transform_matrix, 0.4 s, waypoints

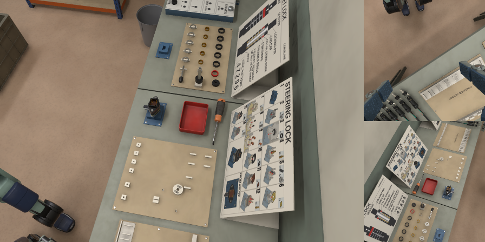R 472 25 992, 0 0 -100, 0 100 0, 138. Base. Camera 780 207 1768, -24 42 -87, 87 50 0
matrix: -1.000 0.000 0.000 0.472 0.000 1.000 0.001 0.025 0.000 0.001 -1.000 0.992; gripper: 0.138
base: 0.000 0.000 0.000

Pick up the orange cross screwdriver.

matrix: -1.000 0.000 0.000 0.472 0.000 1.000 0.000 0.026 0.000 0.000 -1.000 0.992
base: 0.002 0.054 0.000
